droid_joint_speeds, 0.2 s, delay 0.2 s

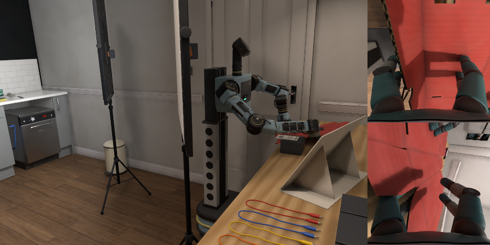R joints 49 20 -53 66 111 -62 -85, 541 39 877, -4 92 -39, -16 38 91, 44, tips 19 -31 131, 19 30 131, -19 30 131, -19 -30 131. L joints 60 51 -83 134 -124 90 80, 349 134 827, 17 -1 -99, 99 -2 17, 112, tips 19 67 131, 19 -66 131, -19 -66 131, -19 66 131. Torso joints 656. Base. Camera 742 -1769 1392, -52 82 -25, 85 53 -4

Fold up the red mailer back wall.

[0.00, 0.00, 0.00, 0.00, 0.00, 0.00, 0.00, 0.73, 0.000, 0.000, 0.000, 0.000, 0.000, 0.000, 0.000, 0.000, 0.000, 0.000, 0.000, 0.000, -0.01, 0.00, -0.01, -0.01, -0.02, -0.02, -0.03, 0.00, -0.005, -0.002, -0.001, 0.000, 0.000, 0.000, 0.000, 0.000, 0.000, 0.000, 0.000, 0.000, 0.000, 0.000, 0.000, 0.00]
